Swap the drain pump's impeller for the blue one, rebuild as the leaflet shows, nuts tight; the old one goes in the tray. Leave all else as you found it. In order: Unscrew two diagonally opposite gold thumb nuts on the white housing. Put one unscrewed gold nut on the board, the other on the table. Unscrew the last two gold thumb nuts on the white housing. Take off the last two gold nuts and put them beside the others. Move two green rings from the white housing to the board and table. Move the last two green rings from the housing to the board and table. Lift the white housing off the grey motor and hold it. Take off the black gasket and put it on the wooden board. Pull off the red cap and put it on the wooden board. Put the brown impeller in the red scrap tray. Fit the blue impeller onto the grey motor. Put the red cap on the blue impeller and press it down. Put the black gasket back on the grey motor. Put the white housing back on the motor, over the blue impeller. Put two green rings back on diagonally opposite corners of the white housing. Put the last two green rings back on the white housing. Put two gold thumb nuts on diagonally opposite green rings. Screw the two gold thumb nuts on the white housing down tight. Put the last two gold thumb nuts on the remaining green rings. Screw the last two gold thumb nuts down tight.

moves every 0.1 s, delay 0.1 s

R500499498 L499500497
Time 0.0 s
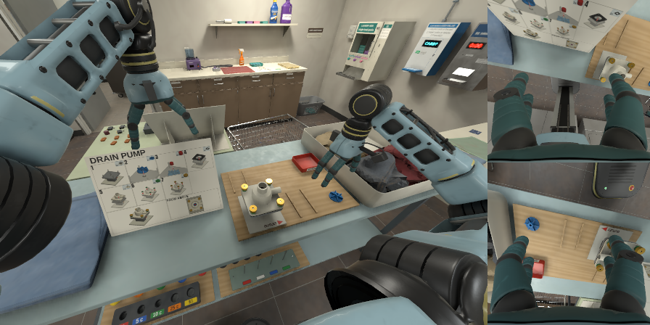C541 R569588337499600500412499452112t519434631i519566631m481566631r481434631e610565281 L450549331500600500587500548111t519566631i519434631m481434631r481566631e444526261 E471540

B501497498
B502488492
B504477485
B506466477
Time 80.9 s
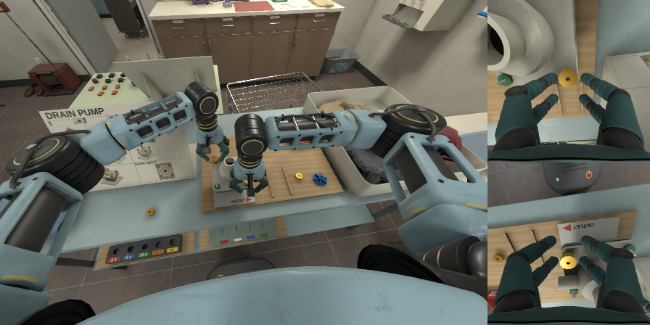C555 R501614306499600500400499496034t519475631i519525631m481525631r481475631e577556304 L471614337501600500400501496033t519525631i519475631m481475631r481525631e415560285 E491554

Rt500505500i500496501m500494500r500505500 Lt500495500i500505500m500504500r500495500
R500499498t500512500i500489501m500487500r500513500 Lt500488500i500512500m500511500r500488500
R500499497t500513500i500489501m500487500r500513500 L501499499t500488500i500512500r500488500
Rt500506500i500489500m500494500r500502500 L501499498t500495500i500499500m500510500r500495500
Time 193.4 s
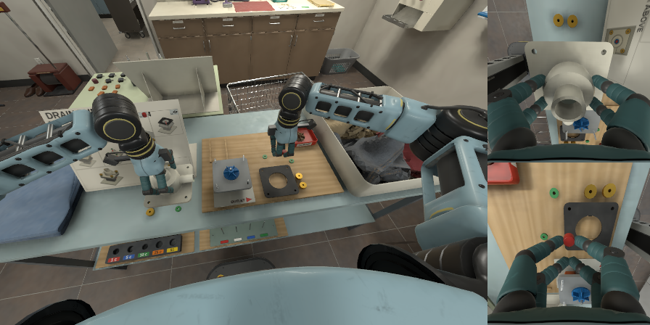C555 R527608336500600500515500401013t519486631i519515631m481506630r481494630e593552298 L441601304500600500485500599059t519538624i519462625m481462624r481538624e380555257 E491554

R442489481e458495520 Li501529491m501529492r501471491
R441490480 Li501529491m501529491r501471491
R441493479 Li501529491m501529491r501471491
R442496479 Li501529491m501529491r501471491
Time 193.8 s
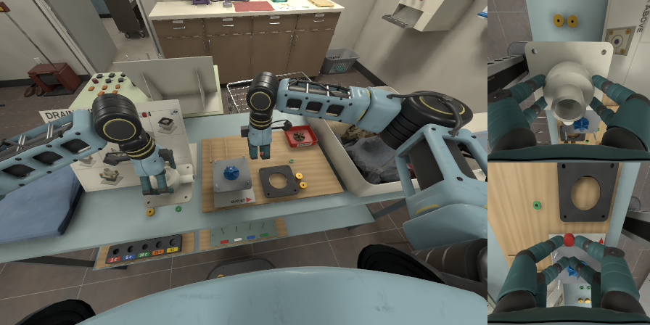C555 R507604330501600500515500401013t519486631i519515631m481506630r481494630e579549305 L441601303500600500485500599059t519538624i519462625m481462624r481538624e380555257 E491554

R447500481 Li501529491m501529492r501471491
R454503483 Li501529491m501529492r501471491
R468508487 Li501529491m501529491r501471491
R481513491 Li501529491m501529491r501471491
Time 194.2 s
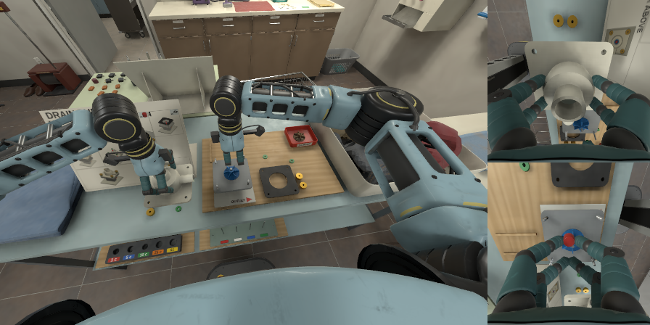C555 R488604323501600500515499401013t519486631i519515631m481506630r481494630e562550308 L441601303500600500485500599059t519538624i519462625m481462624r481538624e381555257 E491554

R492514495 Li501529491m501529491r501471491
R498511498 Li501529491m501529491r501471491
R500506498 Li501529491m501529491r501471491
R501503499 Li501529491m501529491r501471491
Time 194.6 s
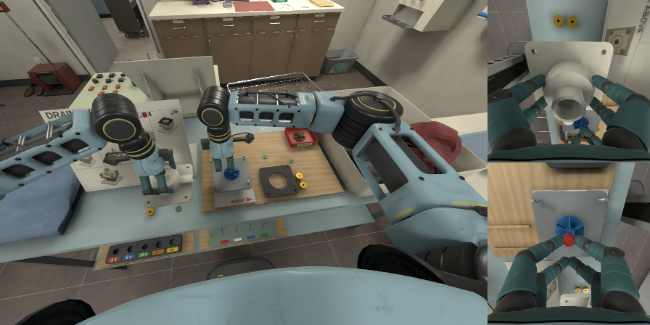C555 R482608321501600500515500401013t519486631i519515631m481506630r481494630e558552309 L441601303500600500485500599059t519538624i519462625m481462624r481538624e381555257 E491554

Li501529491m501529491r501471491
Li501529491m501529491r501471491
R501499499 Li501529491m501529491r501471491
Li501529491m501529491r501471491
Li501529491m501529491r501471491
R502499499 Li502529491m501529491r501471491
Li502529491m501529491r501471491
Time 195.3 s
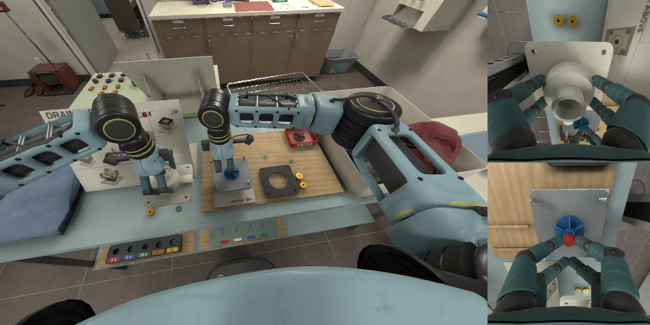C555 R482609321500600500515500401013t519486631i519515631m481506630r481494630e558553308 L441601303500600500485500599059t519538624i519462625m481462624r481538624e381555257 E491554

Li502529491m501529491r501471491
Li502529491m501529491r501471491
Li502529491m501529491r501471491
Li502529491m501529491r501471491
Li502529491m501529491r501471491
R501500498 Li502529491m501529491r501471491
R501502498 Li502529491m502529491r501471491
R501503498 Li502529491m502529491r501471491
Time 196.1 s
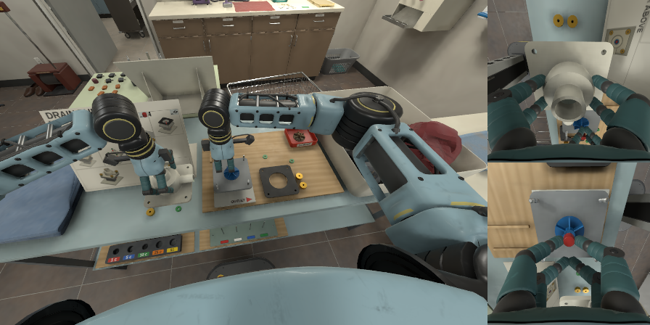C555 R482609321500600500515500401013t519486631i519515631m481506630r481494630e558553308 L441601303500600500485500599059t519538624i519462625m481462624r481538624e381555257 E491554

R501504499e500499500 Li502529491m502529491r501471491
R501504499 Li502529491m502529491r502471491
R501505499 Li502529491m502529491r502471491
R500504499 Li502529491m502529491r502471491
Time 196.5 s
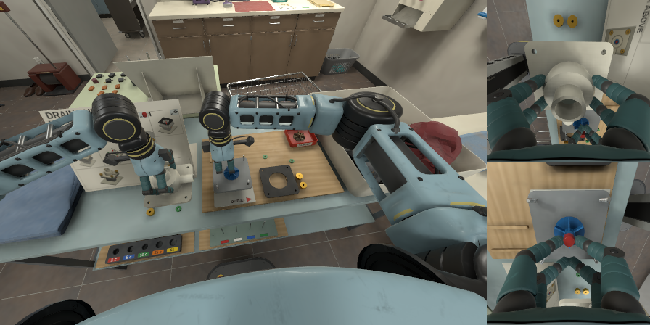C555 R482610321500600500515500401013t519486631i519515631m481506630r481494630e558553308 L441601303500600500485500599059t519538624i519462625m481462624r481538624e381555257 E491554

R500503499 Li502529491m502529491r502471491
Li502529491m502529491r502471491
Li502529491m502529491r502471491
Li502529491m502529491r502471491
Li502529491m502529491r502471491
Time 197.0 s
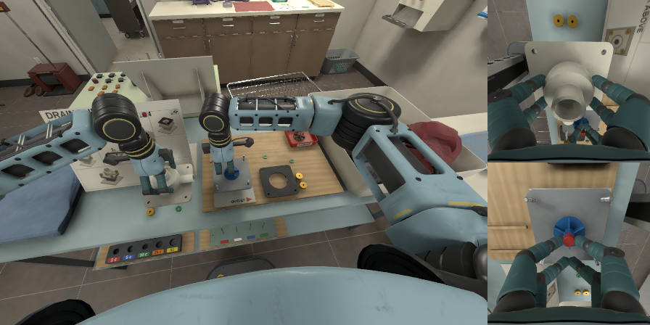C555 R482612321500600500515500401013t519486631i519515631m481506630r481494630e558553308 L441601303500600500485500599059t519538624i519462625m481462624r481538624e381555257 E491554

Li502529491m502529491r502471491
R501501499 Li502529491m502529491r502471491
Li502529491m502529491r502471491
Li502529491m502529491r502471491
R501500499 Li502529491m502529491r502471491
Li502529491m502529491r502471491
Li502529491m502529491r502471491
Li502529491m502529491r502471491
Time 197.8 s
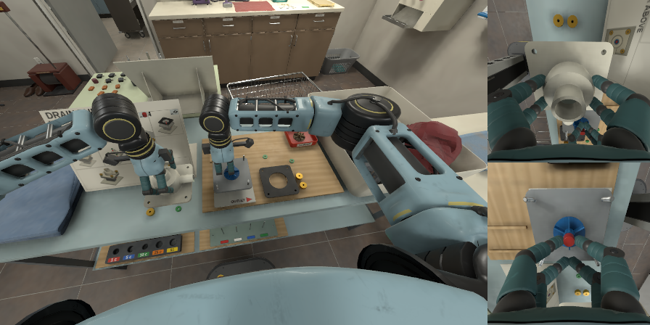C555 R482612321500600500515500401013t519486631i519515631m481506630r481494630e558553308 L441601303500600500485500599059t519538624i519462625m481462624r481538624e381555257 E491554

Rt500503499i500496499m500497499r500503499 Li502529491m502529491r502471491
Rt500501500i500501500m500501500r500501500 Li502529491m502529491r502471491
Rt500498500i500502500m500502500r500498500 Li502529491m502529491r502471491
Rt500495500i500504500m500504500r500496500 Li502529491m502529491r502471491
Rt500492500i500507500m500511500r500488500 Li502529491m502529491r502471491
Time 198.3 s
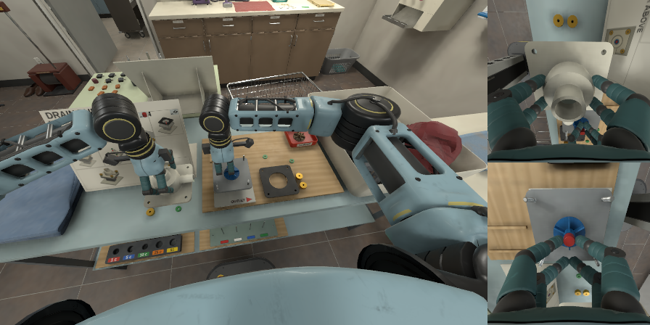C555 R482612321500600500515500401016t519485631i519517631m481508630r481493630e558553308 L441601303500600500485500599059t519538624i519462625m481462624r481538624e381555257 E491554

Ri500506500m500512500r500488500 Li502529491m502529491r502471491
Rt500498500i500502500r500490500 Li502529491m502529491r502471491
Rm500505500 Li502529491m502529491r502471491
Rt500501500r500497501 Li502529491m502529491r502471491
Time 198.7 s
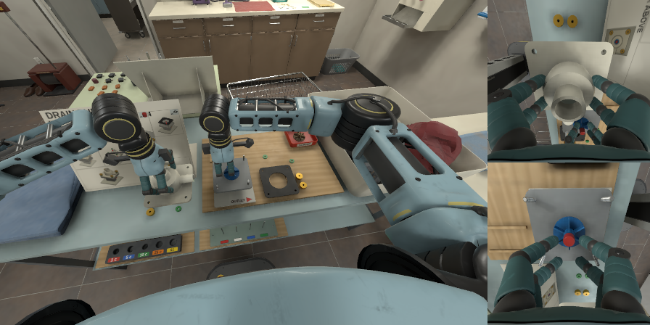C555 R482612321500600500515500401027t519479631i519522631m481519630r481481630e558553308 L441601303500600500485500599059t519538624i519462625m481462624r481538624e381555257 E491554

Li502529491m502529491r502471491
R502496499 Li502529491m502529491r502471491
R502489499 Li502529491m502529491r502471491
R501486503 Li502529491m502529491r502471491
R500487511 Li502529491m502529491r502471491
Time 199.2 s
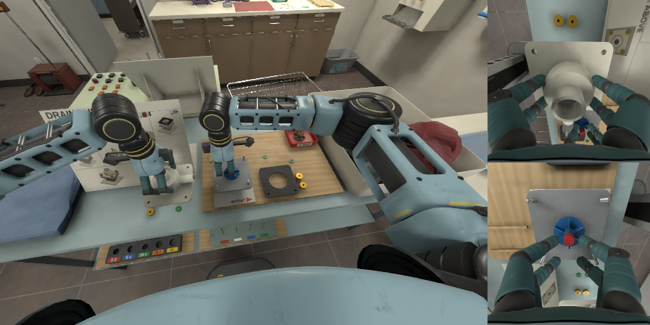C555 R482610321500600500515500401026t519479631i519521631m481520631r481479631e558553308 L441601303500600500485500599059t519538624i519462625m481462624r481538624e381555257 E491554

R499494514 Li502529491m502529491r502471491
R499501513 Li502529491m502529491r502471491
R499505508 Li502529491m502529491r502471491
R500506503500500501500 Li502529491m502529491r502471491
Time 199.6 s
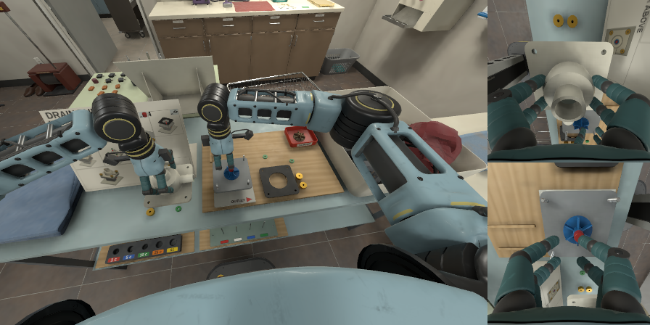C555 R482608326500600499515499401026t519479631i519521631m481520631r481479631e557552309 L441601303500600500485500599059t519538624i519462625m481462624r481538624e381555257 E491554

R501505500 Li502529491m502529491r502471491
R502506499 Li502529491m502529491r502471491
R501507500 Li502529491m502529491r502471491
R501507500500500500500 Li502529491m502529491r502471491
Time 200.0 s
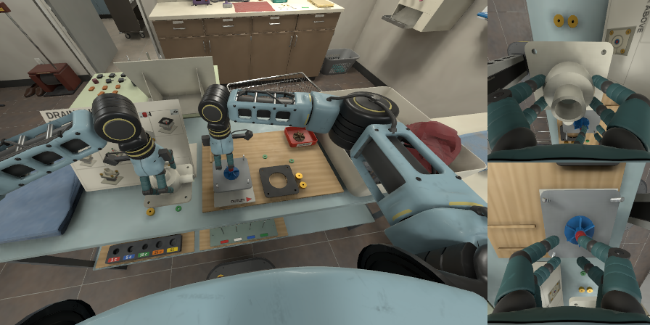C555 R482609326500600499515499401025t519479631i519521630m481520631r481479631e556553309 L441601304500600500485500599059t519538624i519462625m481462624r481538624e380555258 E491554

R501506500 Li502529491m502529491r502471491
Ri500501502 Li502529491m502529491r502471491
Li502529491m502529491r502471491
Li502529491m502529491r502471491
Ri500501503 Li502529491m502529491r502471491
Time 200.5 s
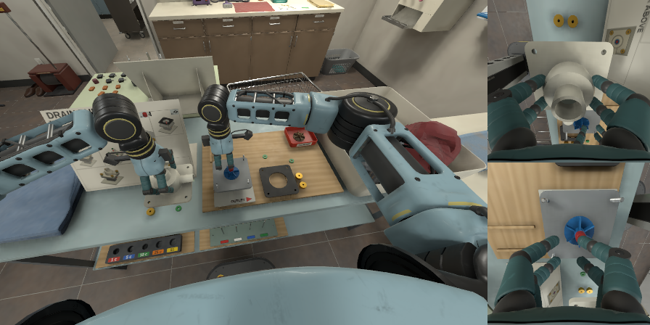C555 R482610327501600498515498401025t519479631i519520630m481520631r481479631e556553309 L441601304500600500485500599059t519538624i519462625m481462624r481538624e381555258 E491554

Li502529491m502529491r502471491
R501502499i500502503 Li502529491m502529491r502471491
R502496496 Li502529491m502529491r502471491
R502495491 Li502529491m502529491r502471491
R503498483i500503502 Li502529491m502529491r502471491
R503503482i500501500 Li502529491m502529491r502471491
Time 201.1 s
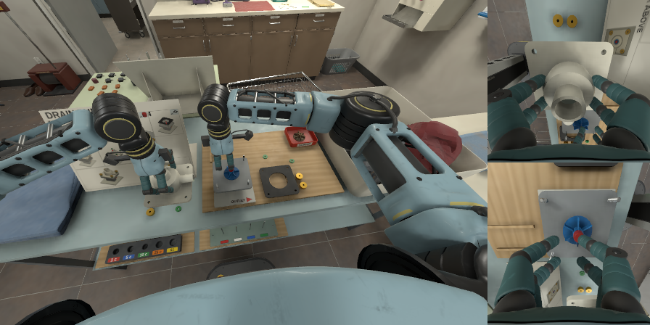C555 R482609324500600499515499401026t519479631i519522633m481520631r481479631e556552308 L441601304500600500485500599059t519538624i519462625m481462624r481538624e381555257 E491554

R503509486501500500500i500499499 Li502529491m502529491r502471491
R501512493i500499498 Lt500482497i502529491m502529491r502471491
R501511498 Li502529491m502529491r502471491
R501507500 Li502529491m502529491r502471491
